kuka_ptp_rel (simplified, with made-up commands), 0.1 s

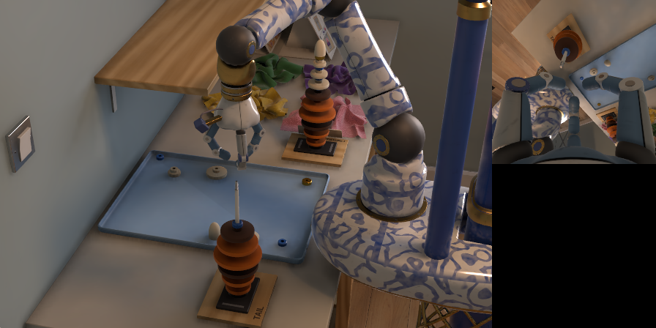R joints 35 37 102 106 -36 84 134, 350 227 341, 0 1 -100, 50 -86 0, 29, tips 0 -23 133, 19 11 133, -20 11 132. Torso joints 520. Base. Camera -99 1492 1184, 27 -80 -54, -95 -32 -1

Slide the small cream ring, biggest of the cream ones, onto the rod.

PTP_REL {A1 3.29, A2 1.24, A3 1.11, A4 1.94, A5 -1.00, A6 -0.41, A7 -1.15}
GRIP(29.2)
